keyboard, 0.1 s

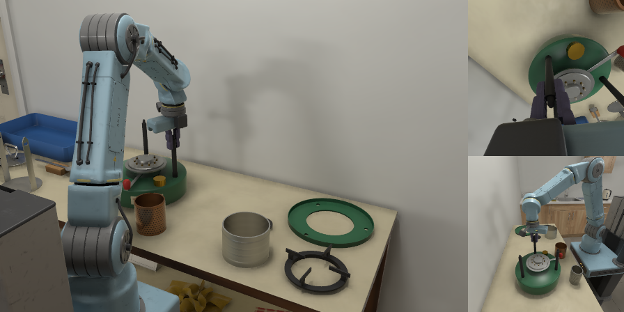R -164 497 1200, 0 100 0, -73 0 -69, 12. Camera 668, 0 41 91, 100 -1 0

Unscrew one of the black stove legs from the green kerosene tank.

> a1 q12 x12
